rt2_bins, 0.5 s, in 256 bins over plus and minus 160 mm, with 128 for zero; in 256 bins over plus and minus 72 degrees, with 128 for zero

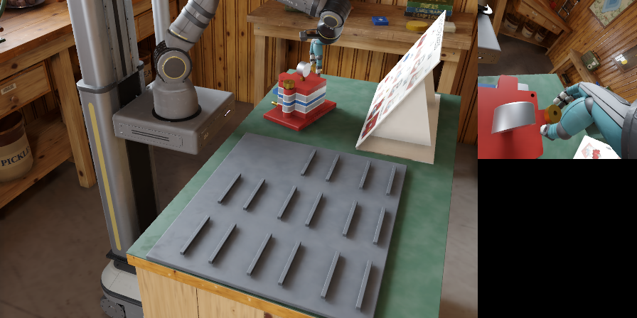R 438 171 127, 0 0 -100, -44 90 -1, 44, tips 13 11 104, 18 67 105, 3 67 105. Base. Camera 728 -1112 657, -32 77 -55, 92 38 -1

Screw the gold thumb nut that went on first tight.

0 127 128 128 128 129 50 115 128 128 128 128 128 128 128 128 128 128 128 128
